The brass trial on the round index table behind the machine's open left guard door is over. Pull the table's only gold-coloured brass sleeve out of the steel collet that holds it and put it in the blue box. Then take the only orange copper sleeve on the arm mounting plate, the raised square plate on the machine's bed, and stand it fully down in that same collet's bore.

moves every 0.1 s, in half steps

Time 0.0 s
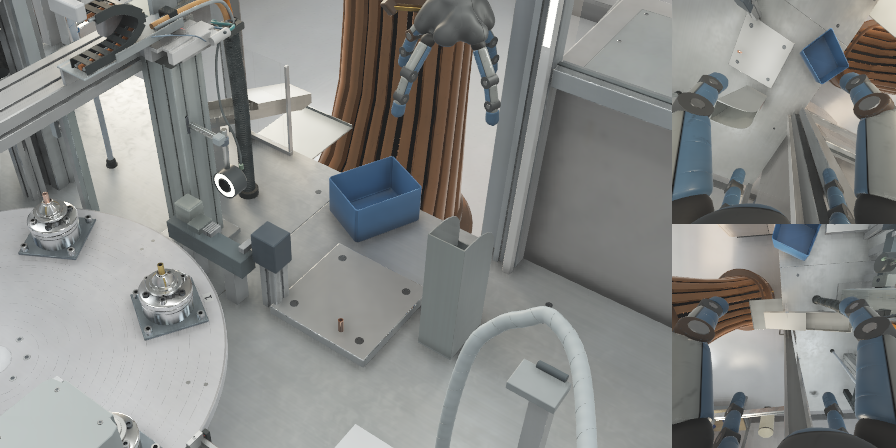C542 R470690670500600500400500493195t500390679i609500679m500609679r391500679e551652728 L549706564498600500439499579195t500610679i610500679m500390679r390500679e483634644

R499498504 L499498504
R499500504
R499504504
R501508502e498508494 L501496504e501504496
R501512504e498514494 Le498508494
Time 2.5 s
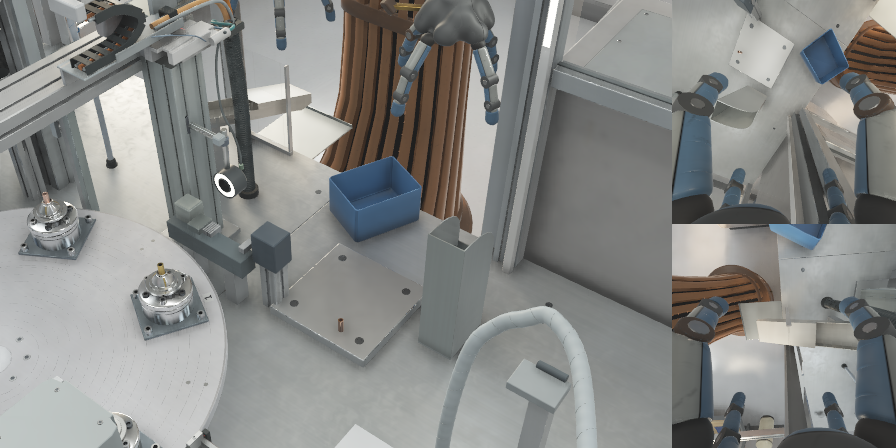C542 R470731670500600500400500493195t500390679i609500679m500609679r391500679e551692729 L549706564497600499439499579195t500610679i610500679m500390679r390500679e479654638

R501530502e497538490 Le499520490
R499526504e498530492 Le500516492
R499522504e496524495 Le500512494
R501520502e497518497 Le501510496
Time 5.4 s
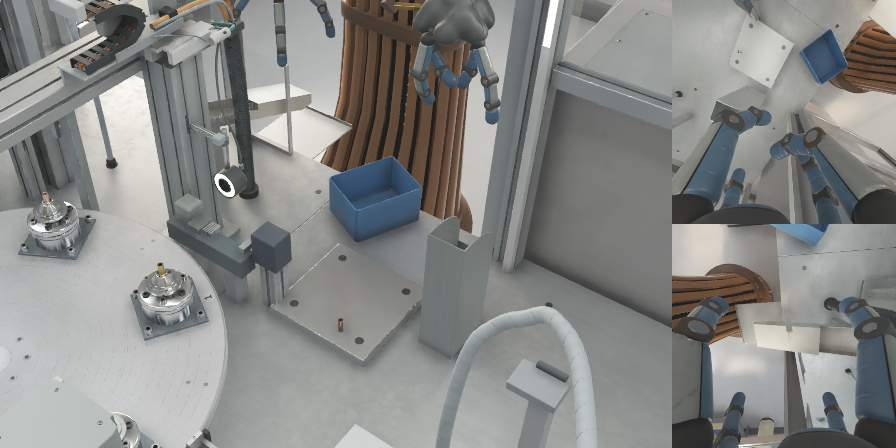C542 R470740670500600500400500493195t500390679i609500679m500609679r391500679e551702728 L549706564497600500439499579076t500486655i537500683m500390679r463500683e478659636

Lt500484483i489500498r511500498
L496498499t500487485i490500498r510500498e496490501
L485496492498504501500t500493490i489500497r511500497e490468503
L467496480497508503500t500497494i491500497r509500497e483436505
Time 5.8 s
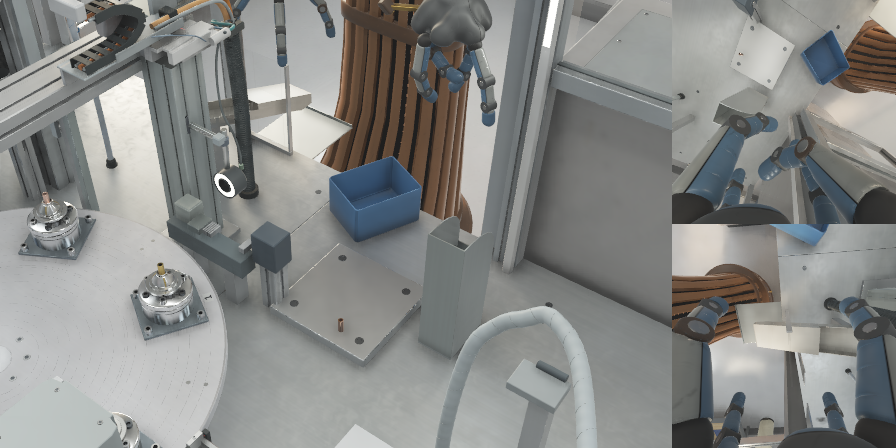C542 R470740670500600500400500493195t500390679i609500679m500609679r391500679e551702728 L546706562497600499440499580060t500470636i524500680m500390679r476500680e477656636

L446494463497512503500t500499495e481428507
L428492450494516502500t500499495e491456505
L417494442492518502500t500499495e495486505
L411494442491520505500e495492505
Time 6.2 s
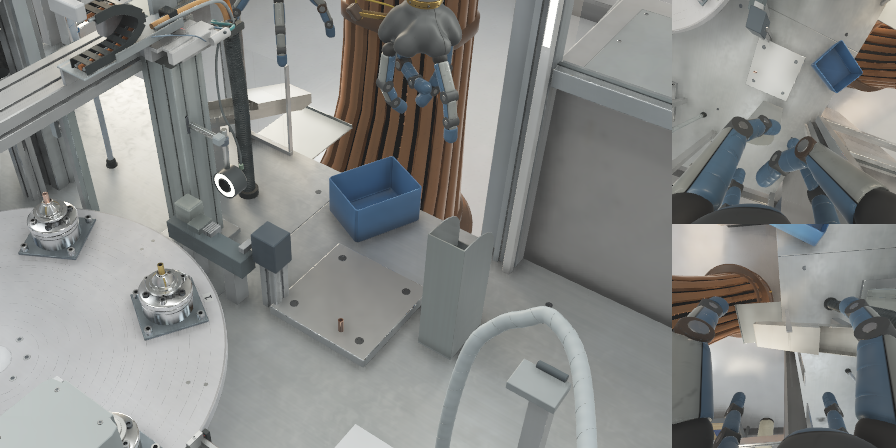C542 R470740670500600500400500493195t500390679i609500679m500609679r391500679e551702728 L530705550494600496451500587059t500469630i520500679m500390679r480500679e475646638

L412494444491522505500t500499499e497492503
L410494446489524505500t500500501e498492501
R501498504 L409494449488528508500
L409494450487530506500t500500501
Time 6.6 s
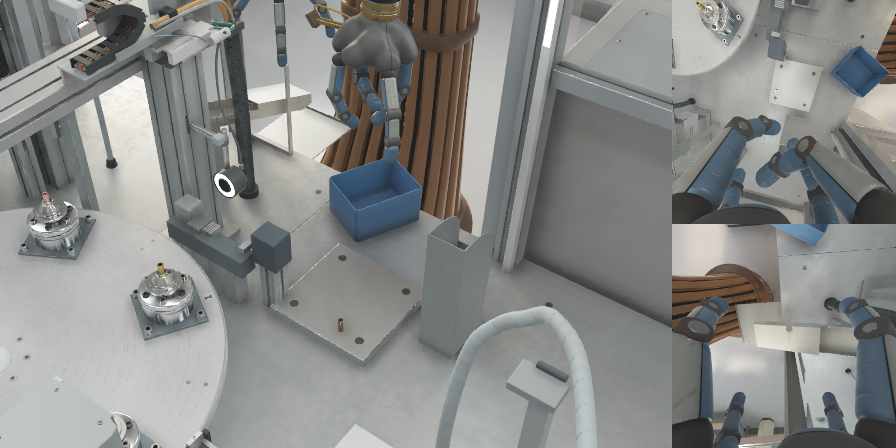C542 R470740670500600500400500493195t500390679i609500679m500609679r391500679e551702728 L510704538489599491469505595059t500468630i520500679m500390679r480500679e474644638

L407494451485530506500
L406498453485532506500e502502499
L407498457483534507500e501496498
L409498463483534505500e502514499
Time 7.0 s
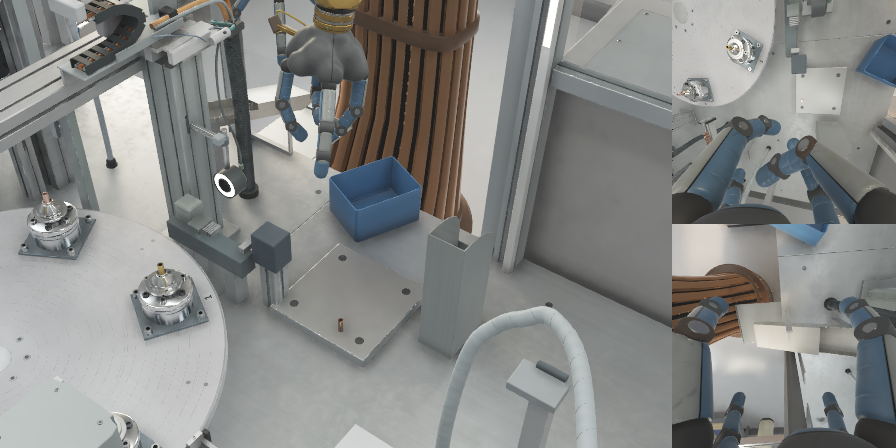C542 R470740670500600500400500493195t500390679i609500679m500609679r391500679e551702728 L490704527483597485492514599058t500468631i520500679m500390679r480500679e474643638

L410498467483532505500e502524501
L408500469483532505500e502516501
L407500472480532503500
L404502477480532503500
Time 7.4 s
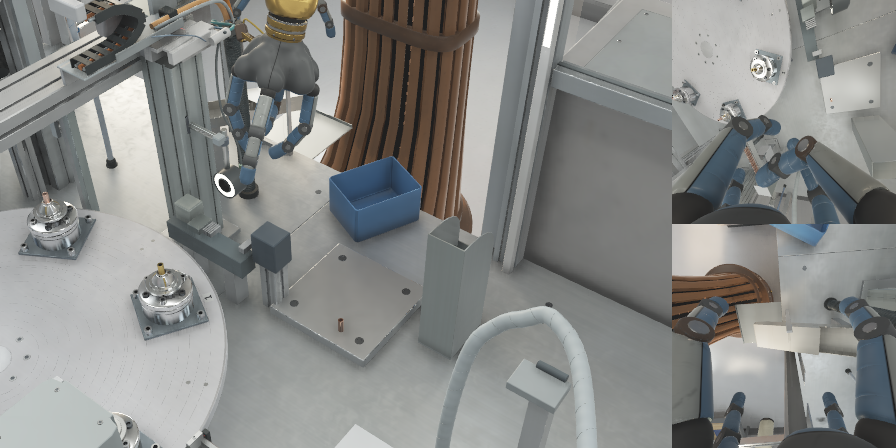C542 R470740670500600500400500493195t500390679i609500679m500609679r391500679e551702728 L469704519477595478516526595058t500468631i520500679m500390679r480500679e474646639

L401504480480532503500
L401510480480532502500e502512501
L401520482479530500500
L404532483480528502500
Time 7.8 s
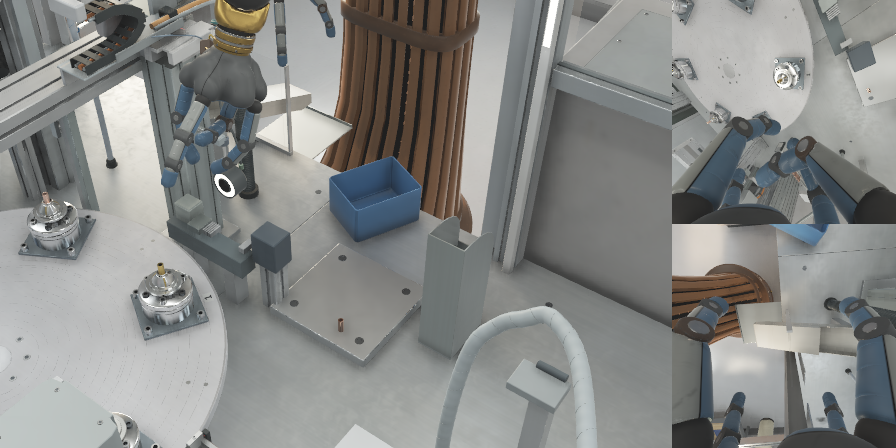C542 R470740670500600500400500493195t500390679i609500679m500609679r391500679e551702728 L447707514471591472537538585058t500468631i520500679m500390679r480500679e474649639

L410548483482526501500
L422566487482524501500
L435580489484522500500e520544484
L450592493484520500500e520546484
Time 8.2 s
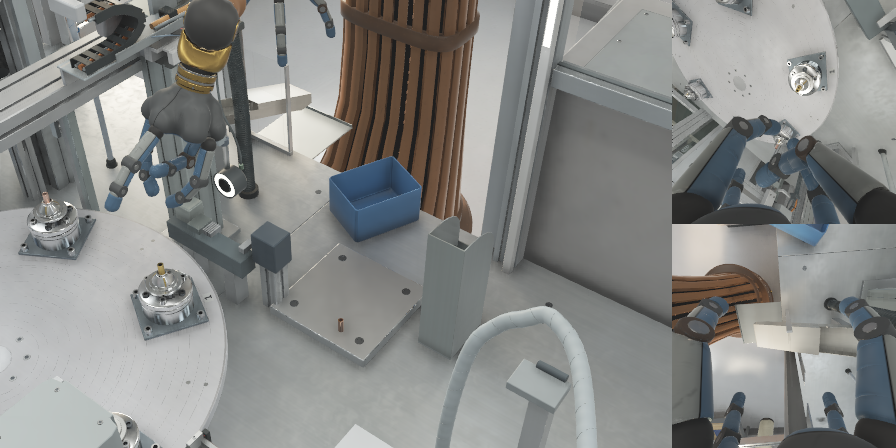C542 R470740670500600500400500493195t500390679i609500679m500609679r391500679e551702728 L430722510467588467551547572058t500468631i520500679m500390679r480500679e477657636

L465598495484518500500
L478602502485516500500
L490598503487514499500
L499582502492510500500
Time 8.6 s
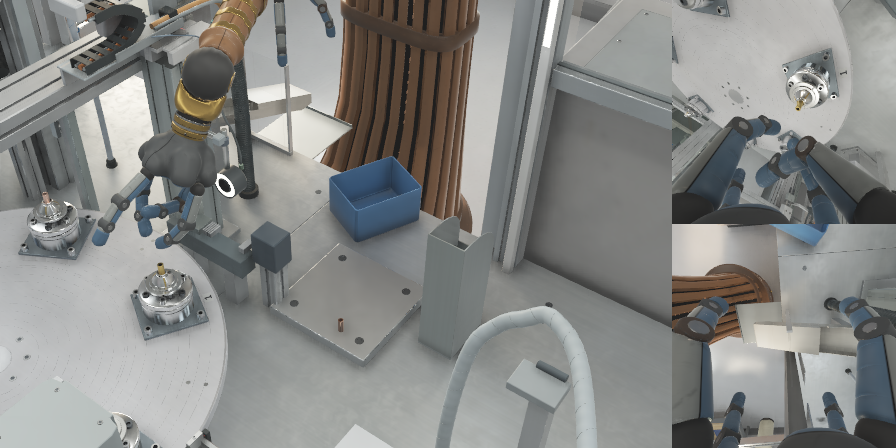C542 R470740670500600500400500493195t500390679i609500679m500609679r391500679e551702728 L425744509463586463560552561058t500468631i520500679m500390679r480500679e482668635

L503556503496506501500
L504530505
L504512505498500501500
L501502504
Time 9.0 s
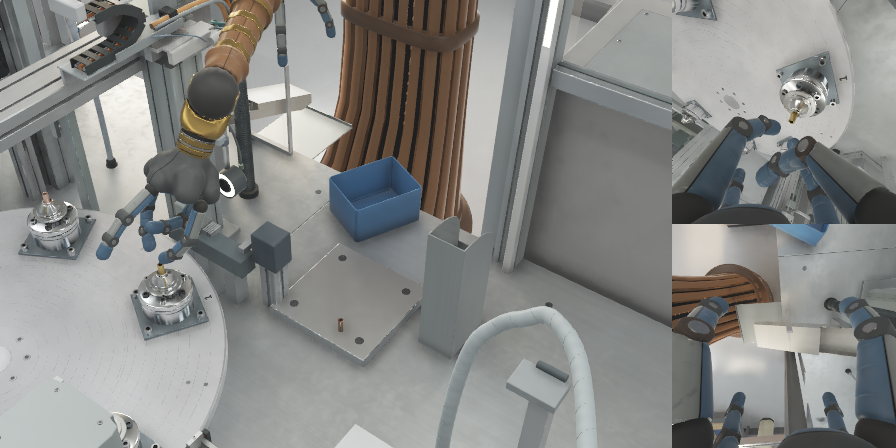C542 R470740670500600500400500493195t500390679i609500679m500609679r391500679e551702728 L426750509462585463560553560058t500468631i520500679m500390679r480500679e484672634

hold
hold
hold
hold
hold
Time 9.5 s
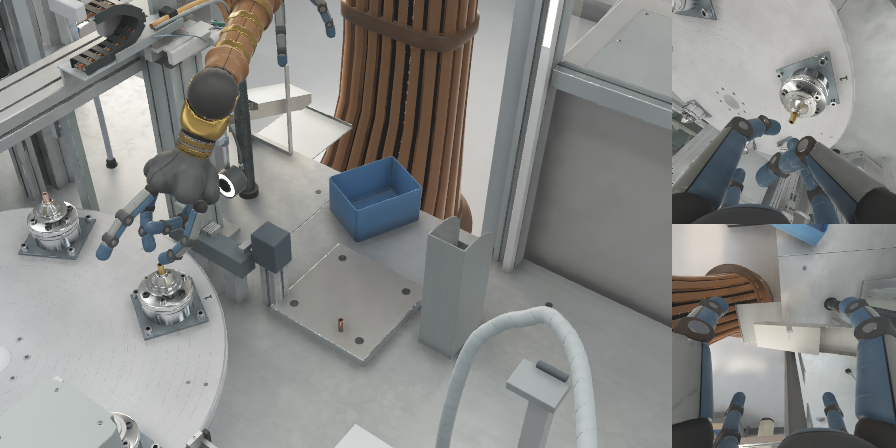C542 R470740670500600500400500493195t500390679i609500679m500609679r391500679e551702728 L426750509462585463560553560058t500468631i520500679m500390679r480500679e485672634

hold
L502496506
hold
hold
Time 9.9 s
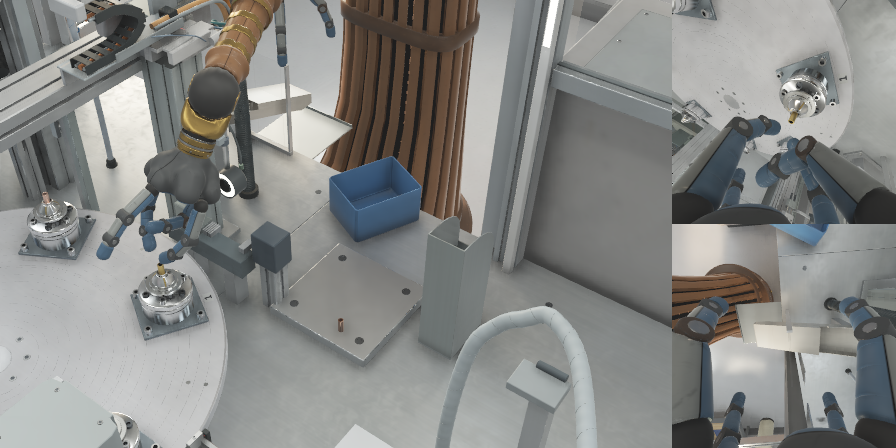C542 R470740670500600500400500493195t500390679i609500679m500609679r391500679e551702728 L426750509462585463560553560058t500468631i520500679m500390679r480500679e484672634

hold
hold
L501496504
Le516514489
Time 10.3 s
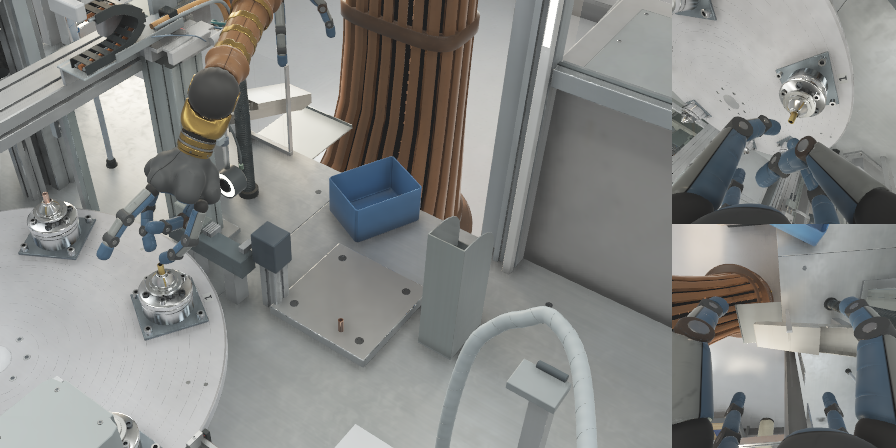C542 R470740670500600500400500493195t500390679i609500679m500609679r391500679e551702728 L426750509462585463560553560058t500468631i520500679m500390679r480500679e484672634

Le522526488
Le523528487
Le522524488
Le522522488
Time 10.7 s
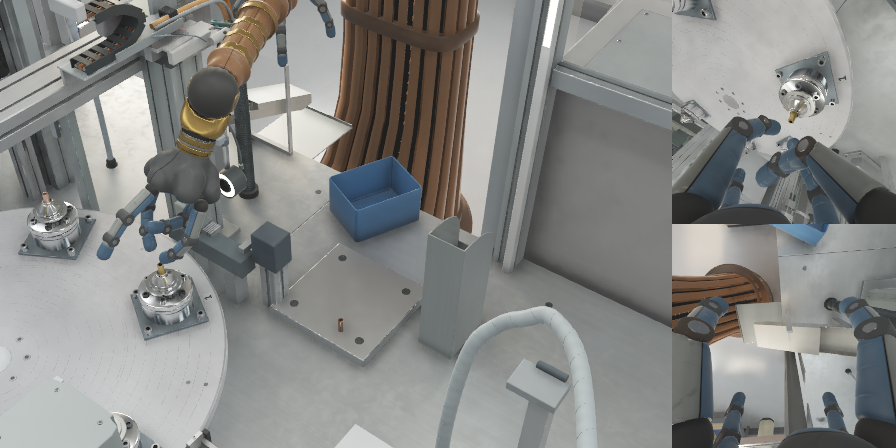C542 R470740670500600500400500493195t500390679i609500679m500609679r391500679e551702728 L426750509463585463560553560058t500468631i520500679m500390679r480500679e488678634

Le523520485
Le525520485
Le524518483
Le524516483
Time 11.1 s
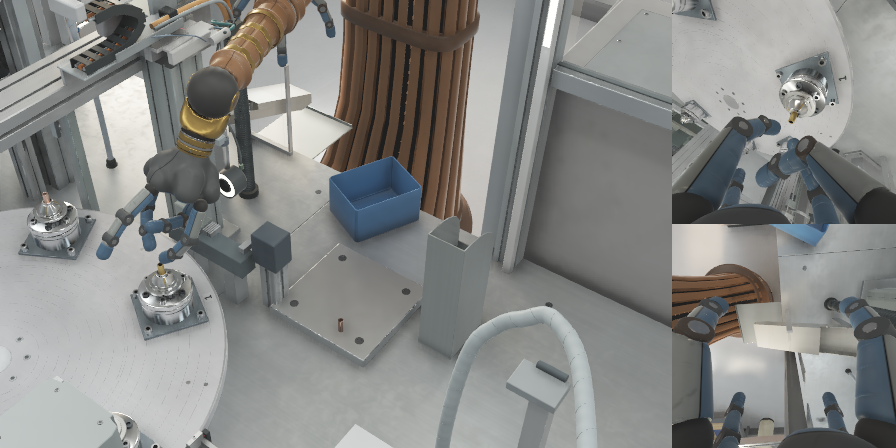C542 R470740670500600500400500493195t500390679i609500679m500609679r391500679e551702728 L426750509463585463560553560058t500468631i520500679m500390679r480500679e492684633

Le526514482
Le526514482
Le524512483
Le520508482
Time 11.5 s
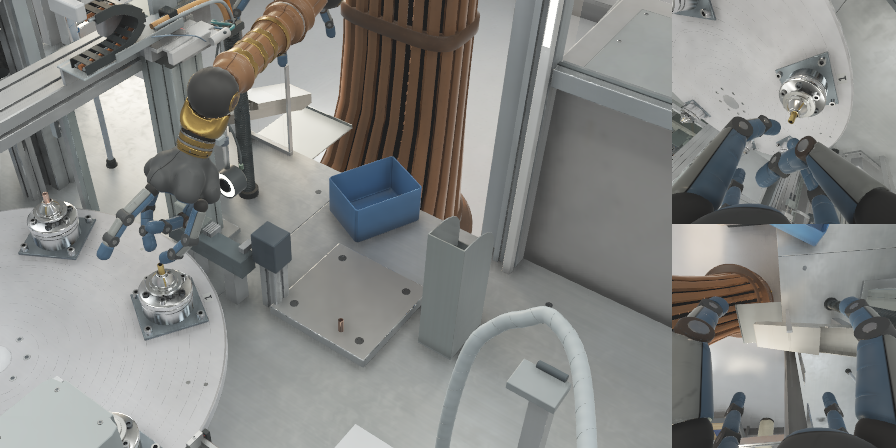C542 R470740670500600500400500493195t500390679i609500679m500609679r391500679e551702728 L426750509463585462560553560058t500468631i520500679m500390679r480500679e496688631

hold
hold
hold
L499506504
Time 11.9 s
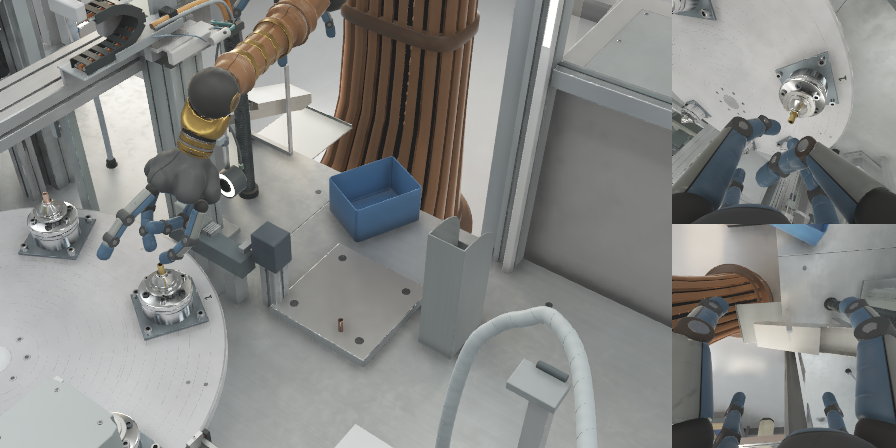C542 R470740670500600500400500493195t500390679i609500679m500609679r391500679e551702728 L426750509462585463560553560058t500468631i520500679m500390679r480500679e497689630

L499518502
L501526502
L501528504
L501526504
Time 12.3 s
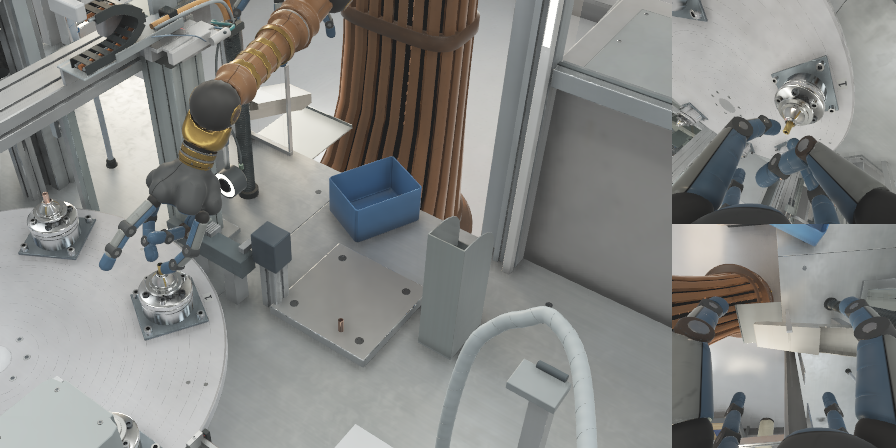C542 R470740670500600500400500493195t500390679i609500679m500609679r391500679e551702728 L426756509462585463560553560058t500468631i520500679m500390679r480500679e499689629

L501518504
L501506504
hold
hold
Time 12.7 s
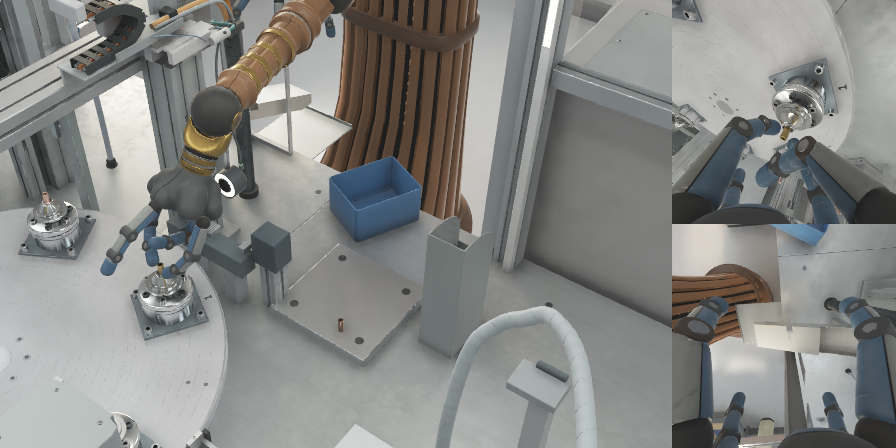C542 R470740670500600500400500493195t500390679i609500679m500609679r391500679e551702728 L426758509462585463560553560058t500468631i520500679m500390679r480500679e499690629

hold
L501498504i497500500r503500500
hold
Li497500500r503500500
Li497500500r503500500
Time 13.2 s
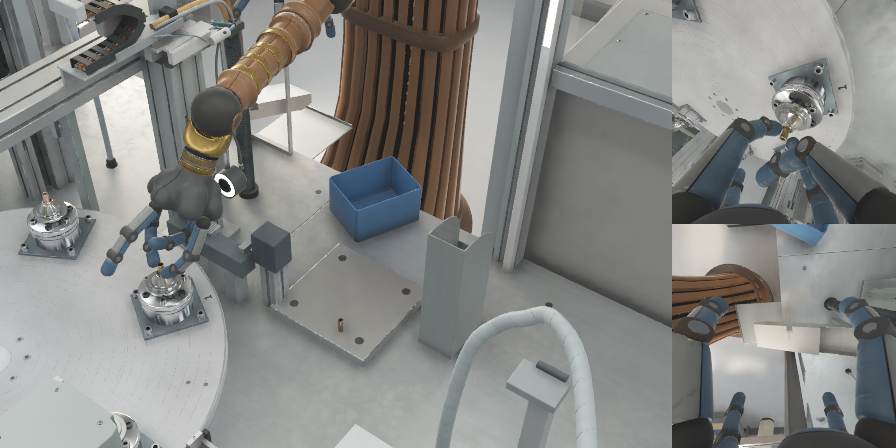C542 R470740670500600500400500493195t500390679i609500679m500609679r391500679e551702728 L426759509462585463560553560058t500468631i518500679m500390679r482500679e500690629

Li497500500r503500500
Li497500500r503500500
Li497500500r503500500
Li497500500r503500500
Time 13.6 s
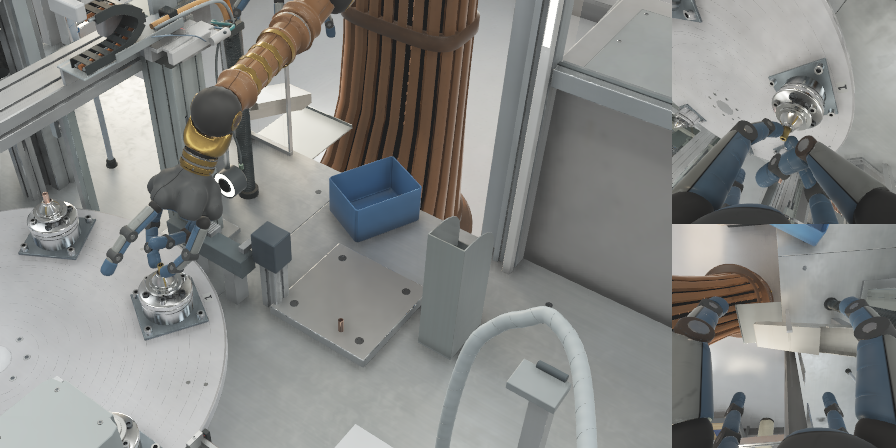C542 R470740670500600500400500493195t500390679i609500679m500609679r391500679e551702728 L426759509462585463560553560058t500468631i515500679m500390679r485500679e499690629

hold
Li496500499r504500499
Li495500498r505500498
Li494500497r506500497
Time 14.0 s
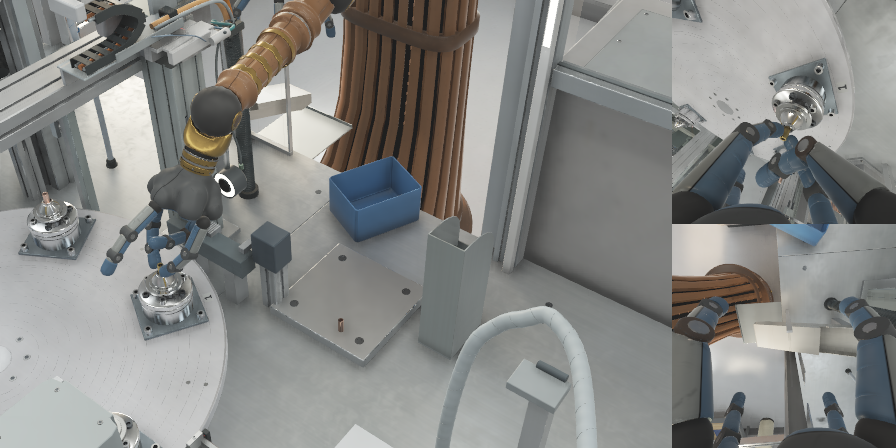C542 R470740670500600500400500493195t500390679i609500679m500609679r391500679e551702728 L426758509462585463560553560058t500468631i514500680m500390679r487500680e499690629

Li494500497r506500497
L501490504
L501482504i493500497
L499474504
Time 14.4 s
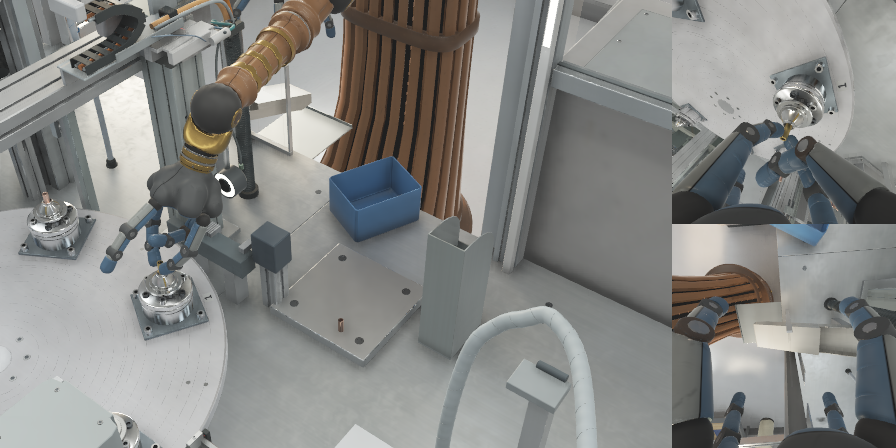C542 R470740670500600500400500493195t500390679i609500679m500609679r391500679e551702728 L426757509462585463560553560058t500468631i513500680m500390679r487500680e499690629

L499468504
L501472504
L501482504
L499488504
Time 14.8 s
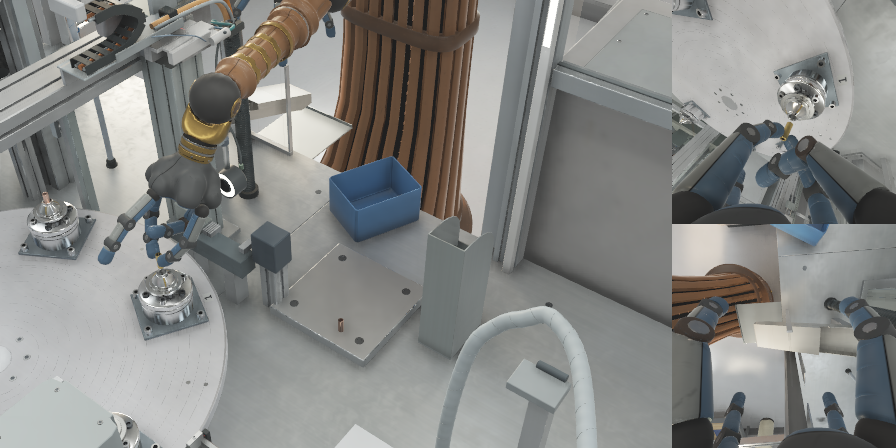C542 R470740670500600500400500493195t500390679i609500679m500609679r391500679e551702728 L426752509462585463560553560058t500468631i513500680m500390679r487500680e498689630

L499492504
hold
hold
L509490504
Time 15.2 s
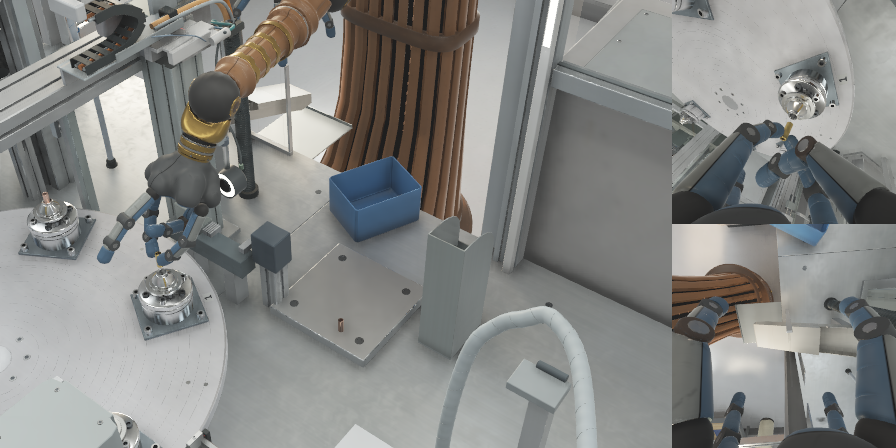C542 R470740670500600500400500493195t500390679i609500679m500609679r391500679e551702728 L426751509462585463560553560058t500468631i513500680m500390679r487500680e498689630

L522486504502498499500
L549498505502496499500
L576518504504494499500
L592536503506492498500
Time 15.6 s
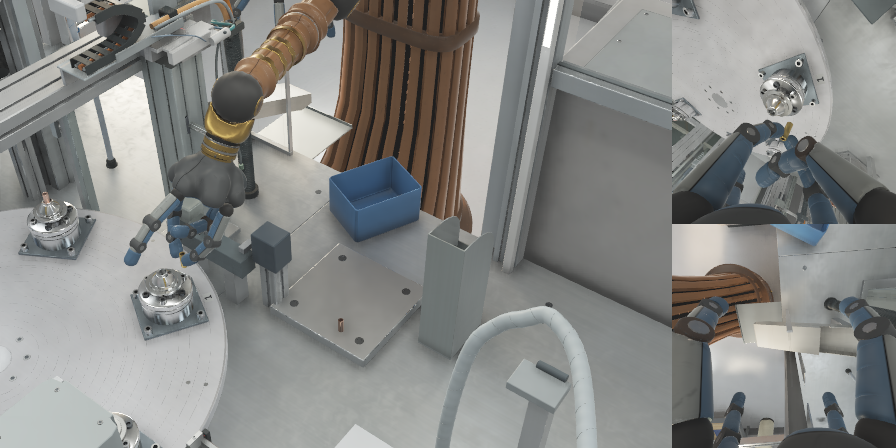C542 R470740670500600500400500493195t500390679i609500679m500609679r391500679e551702728 L438753509464586463558551563058t500468631i513500680m500390679r487500680e500695633

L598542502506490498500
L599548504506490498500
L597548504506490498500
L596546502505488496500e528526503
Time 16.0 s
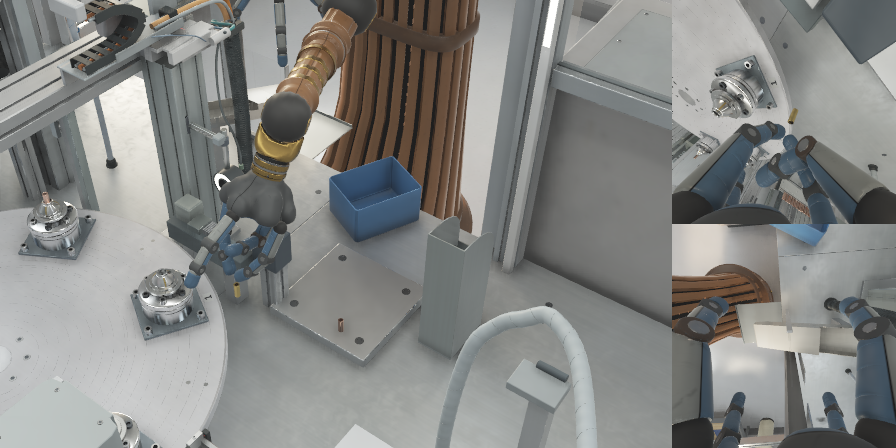C542 R470740670500600500400500493195t500390679i609500679m500609679r391500679e551702728 L460764509468588464554548569058t500468631i509500678m500390679r490500678e508705636

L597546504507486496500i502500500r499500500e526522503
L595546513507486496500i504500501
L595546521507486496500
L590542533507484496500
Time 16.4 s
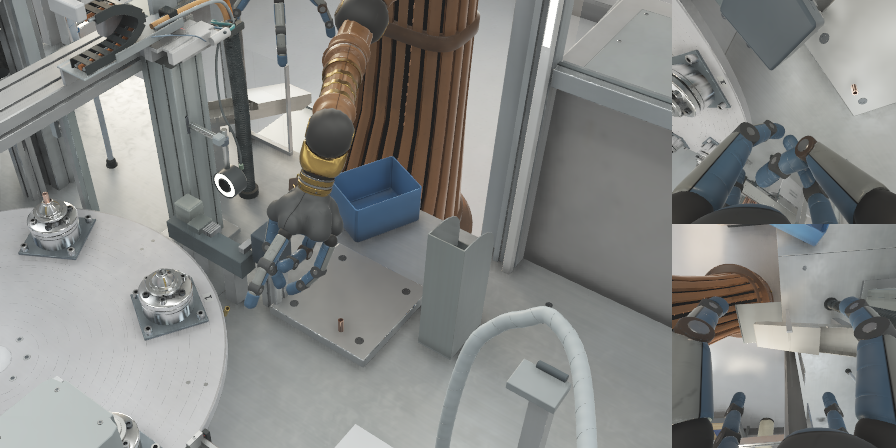C542 R470740670500600500400500493195t500390679i609500679m500609679r391500679e551702728 L481774512473590466547543577058t500468631i512500679m500390679r488500679e514713639

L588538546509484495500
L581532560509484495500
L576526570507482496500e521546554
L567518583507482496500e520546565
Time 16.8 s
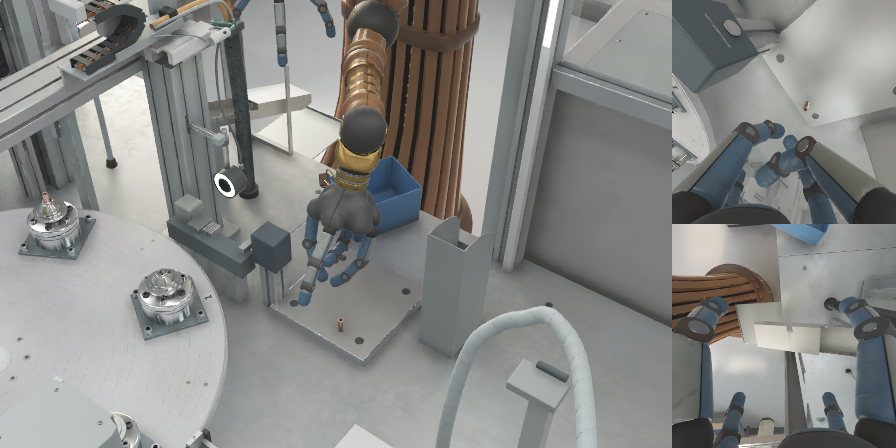C542 R470740670500600500400500493195t500390679i609500679m500609679r391500679e551702728 L499781525480593468537538585058t500468631i512500679m500390679r488500679e520724650

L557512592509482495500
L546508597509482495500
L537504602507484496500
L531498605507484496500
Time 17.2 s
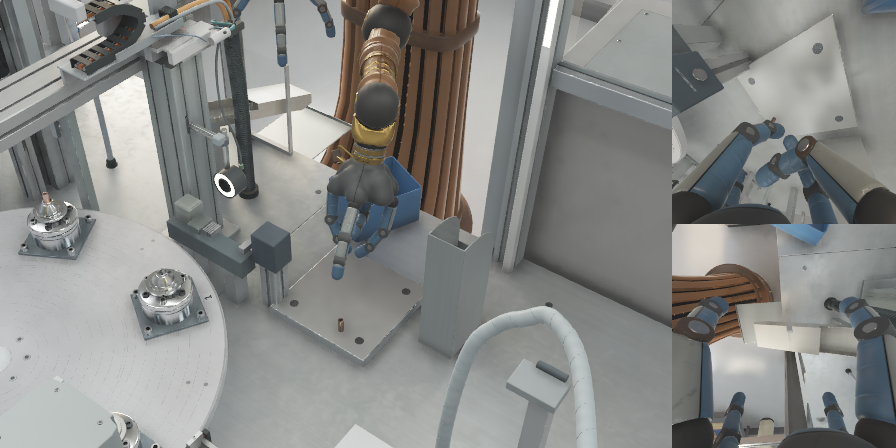C542 R470740670500600500400500493195t500390679i609500679m500609679r391500679e551702728 L510783546487594470527533591058t500468631i512500679m500390679r488500679e529735667

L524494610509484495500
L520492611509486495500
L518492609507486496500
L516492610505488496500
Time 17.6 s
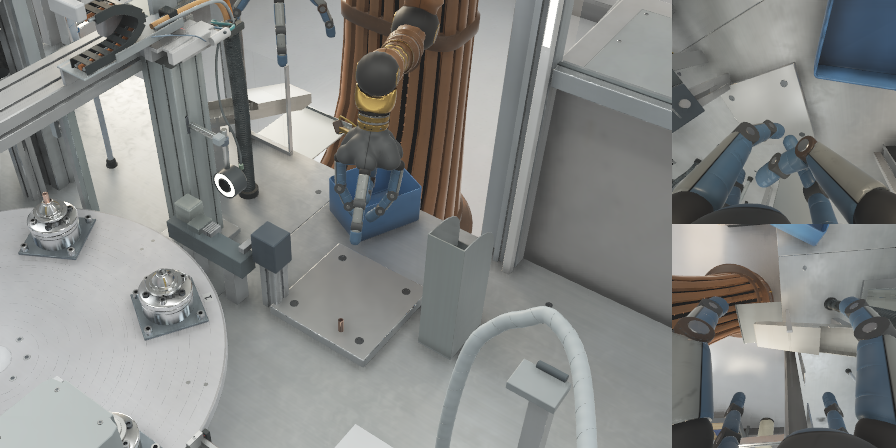C542 R470740670500600500400500493195t500390679i609500679m500609679r391500679e551702728 L515781569493596472517529594058t500468631i512500679m500390679r488500679e546744683

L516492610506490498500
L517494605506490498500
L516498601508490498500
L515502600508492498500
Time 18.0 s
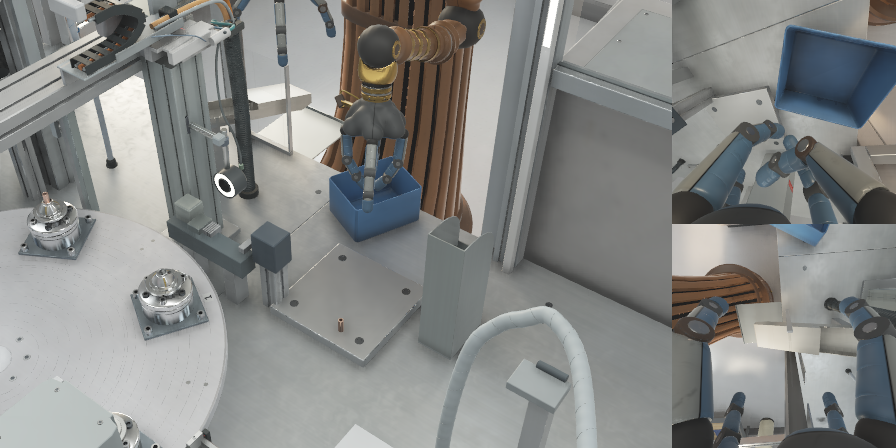C542 R470740670500600500400500493195t500390679i609500679m500609679r391500679e551702728 L519780592497596474510527596058t500468631i512500679m500390679r488500679e573747691

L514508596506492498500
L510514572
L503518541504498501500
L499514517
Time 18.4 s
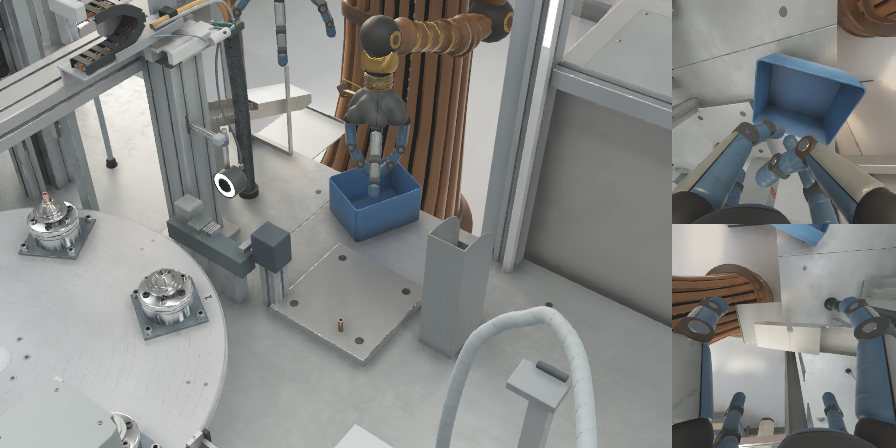C542 R470740671500600500400500493195t500390679i609500679m500609679r391500679e551702727 L521783604498597475507525597058t500468631i512500679m500390679r488500679e590745695

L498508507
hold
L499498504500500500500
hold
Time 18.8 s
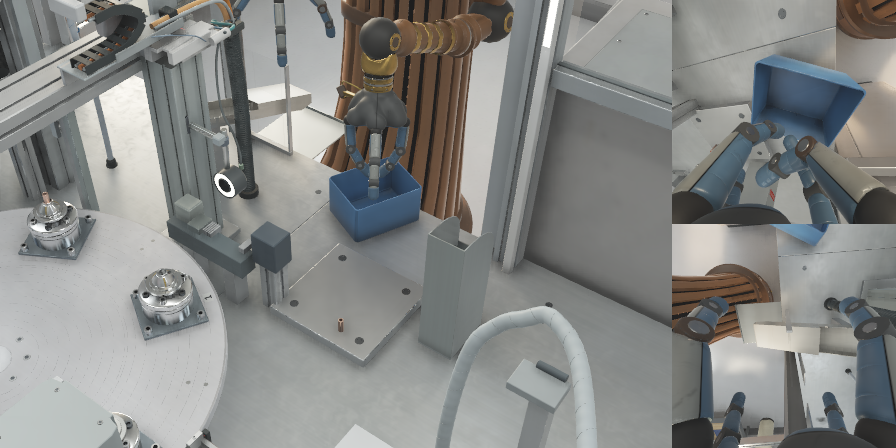C542 R470740670500600500400500493195t500390679i609500679m500609679r391500679e551702728 L521784604498597476507524597058t500468631i512500679m500390679r488500679e590745695

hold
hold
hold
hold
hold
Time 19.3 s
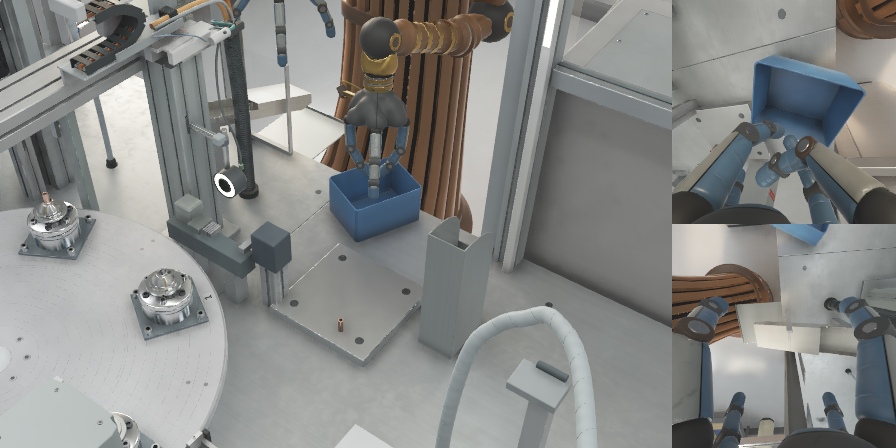C542 R470740670500600500400500493195t500390679i609500679m500609679r391500679e551702728 L521784604498597476507524597058t500468631i512500679m500390679r488500679e590745695

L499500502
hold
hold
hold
